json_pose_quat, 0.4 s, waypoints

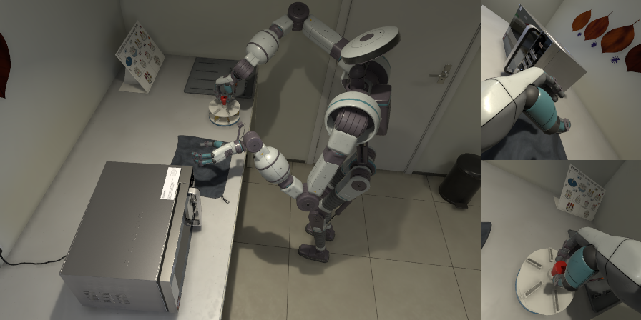R 730 7 137, -1 2 -100, 96 -27 -1, 29, tips 21 30 153, 34 80 154, 8 79 154. L 648 480 191, 97 0 -26, 0 -100 0, 56, tips 21 -20 153, 34 -96 154, 9 -96 154. Base. Camera 40 1543 1439, 24 -64 -73, -93 -37 2
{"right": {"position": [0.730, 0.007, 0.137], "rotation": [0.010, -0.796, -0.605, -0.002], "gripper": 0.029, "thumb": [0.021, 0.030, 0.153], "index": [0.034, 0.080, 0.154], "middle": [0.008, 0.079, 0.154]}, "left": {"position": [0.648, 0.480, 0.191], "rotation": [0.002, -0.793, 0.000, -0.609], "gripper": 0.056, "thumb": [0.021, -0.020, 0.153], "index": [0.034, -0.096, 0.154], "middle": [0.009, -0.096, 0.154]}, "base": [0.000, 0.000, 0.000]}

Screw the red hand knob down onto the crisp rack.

{"right": {"position": [0.729, 0.008, 0.138], "rotation": [0.001, -0.946, -0.323, -0.001], "gripper": 0.014, "thumb": [0.022, 0.043, 0.150], "index": [0.033, 0.074, 0.153], "middle": [0.009, 0.073, 0.152]}, "left": {"position": [0.647, 0.481, 0.191], "rotation": [0.001, -0.793, 0.000, -0.609], "thumb": [0.022, -0.020, 0.153], "index": [0.034, -0.097, 0.154]}}
